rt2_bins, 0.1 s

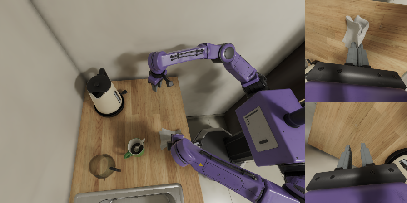R 619 -280 1032, 0 0 -100, 71 71 0, 26. L 566 20 1003, -1 -38 -93, 4 93 -38, 6. Camera 686 167 1724, -4 -46 -89, -100 9 0

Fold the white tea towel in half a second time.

0 128 128 128 128 128 128 184 128 135 122 122 129 128 246
